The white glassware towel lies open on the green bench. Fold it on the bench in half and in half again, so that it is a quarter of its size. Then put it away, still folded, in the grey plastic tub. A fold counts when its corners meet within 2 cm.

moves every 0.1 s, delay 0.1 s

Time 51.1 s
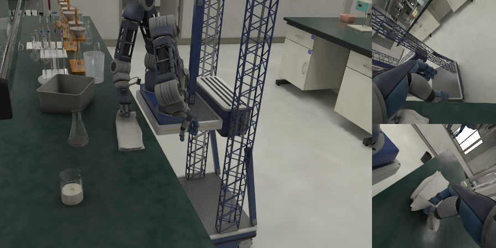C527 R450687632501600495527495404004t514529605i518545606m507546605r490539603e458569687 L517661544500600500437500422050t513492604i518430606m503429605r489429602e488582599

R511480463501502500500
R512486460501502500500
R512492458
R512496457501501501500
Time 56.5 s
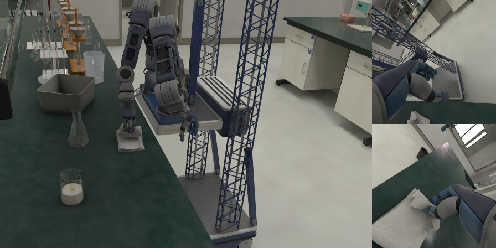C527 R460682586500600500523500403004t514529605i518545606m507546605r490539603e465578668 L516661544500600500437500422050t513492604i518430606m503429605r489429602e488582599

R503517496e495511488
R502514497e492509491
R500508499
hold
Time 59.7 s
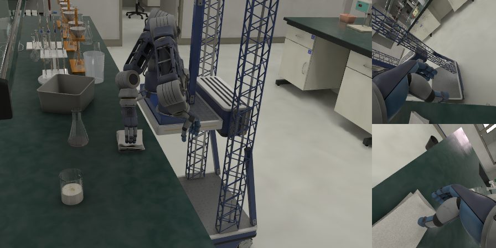C527 R463682576495598520522521405059t513504604i517575606m503576605r489576602e482588655 L519661544500600500439500421050t513492604i518430606m503429605r489429602e489582599

R501517502 L544498494500492500500
R501522502 L545499494500492500500
R501521502 L543499494500492500500
R501517502 L536499496500493500500
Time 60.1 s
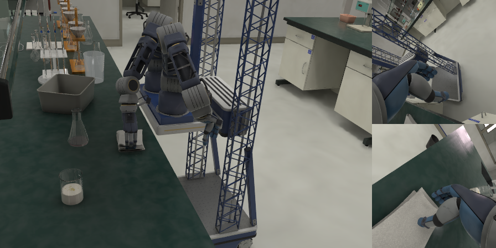C527 R463691577495598520522521405060t513503604i517575606m503576605r489576602e480591652 L540661540500600500451500413050t513492604i518430606m503429605r489429602e498589590

R501512501 L528499497500495500500
R501507501 L517499499500497500500
hold
L502499501499500500500
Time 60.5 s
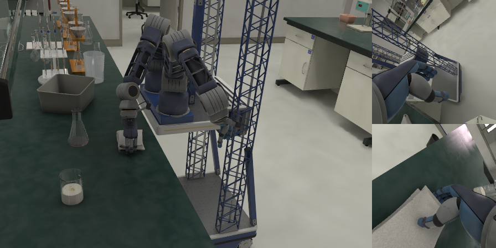C527 R463694577495598520522521405060t513503604i517575606m503576605r489576602e479593651 L548661539500600501455501411050t513492604i518430606m503429605r489429602e503592587

hold
Rt500501500m501499500r500499500
Rt500505500i500496500m501495500r500495500
Rm500495500r500495500
Rt500505500m500495500r500495500
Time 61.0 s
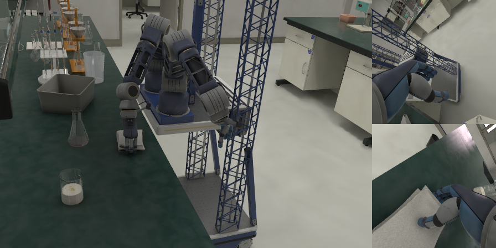C527 R463694577495598520522521405058t512504604i517575606m504574605r489574602e479592651 L548661539500600500455500411050t513492604i518430606m503429605r489429602e503592588

Rt500505500i500496500m500495500r500495500
Rt500505500i500496500m500495500r500495500
R501500501t500505500i500496500m500495500r500495500
R501501501t500505500i500496500m500495500r500495500
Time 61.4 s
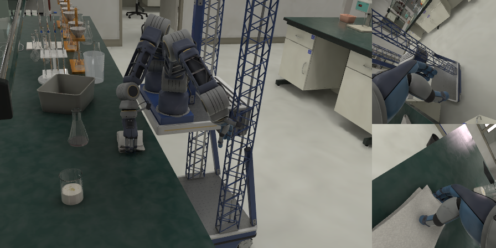C527 R463695577495598520522521405047t512509604i517569606m503568605r489568602e479593651 L548661539500600500455500411050t513492604i518430606m503429605r489429602e503592588

Ri500495500m500495500r500495500
Rt500504500i500495500m500495500r500495500
R500501502t500505500i500495500m500495500r500495500
R500502502i500495500m500495500r500495500
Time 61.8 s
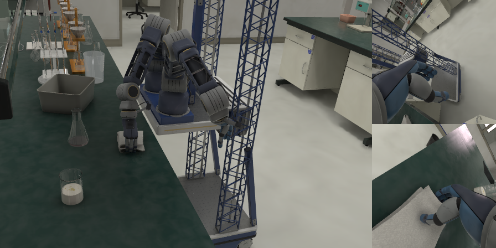C527 R463695577495598520522521405039t512512605i517564606m504562605r489562602e479593651 L548661539500600500455500411050t513492604i518430606m503429605r489429602e503592588

R501502501t500505500i500494500m500495500r500495500
R501502501t500505500i501494500m500495500r500495500
Rt500506500i501494500m500495500r500495500
Rt500507500i500494500m500495500r500495500
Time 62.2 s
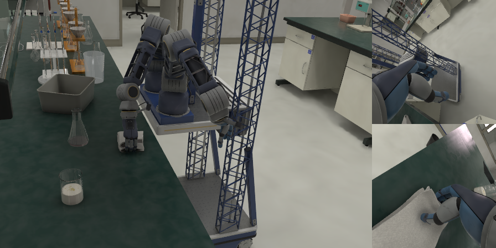C527 R463695577495598520522521405031t512514605i517558606m504556605r489556602e479593651 L548661539500600500455500411050t513492604i518430606m503429605r489429602e503592588

Rt500502500i500494500m500495500r500495500
Ri500494500m500495500r500495500
Ri500493500m500495500r500495500
R499494503i500493500m500495500r500494500
